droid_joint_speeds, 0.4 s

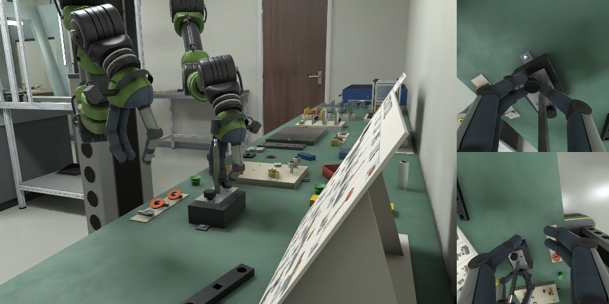R joints 33 16 117 21 -97 156, 503 -452 162, 0 0 -100, -100 -1 0, 35, tips 0 -26 145, 12 26 147, -12 26 147. L joints -45 42 59 -9 -65 -156, 566 -262 72, -10 -6 -99, 91 -41 -7, 15, tips 0 17 144, 12 -17 147, -12 -14 146. Torso joints 648. Base. Camera 1012 -900 313, -55 81 -23, 83 56 -3

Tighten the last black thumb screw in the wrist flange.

[0.00, 0.00, 0.00, 0.00, 0.00, 0.00, 0.72, 0.000, 0.000, 0.000, 0.000, 0.000, 0.000, 0.000, 0.000, 0.000, -0.15, 0.07, -0.13, -1.00, -0.43, 1.78, 0.82, 0.000, 0.018, 0.000, 0.000, -0.018, 0.002, 0.000, -0.019, 0.001, 0.000, 0.000, 0.000, 0.000]
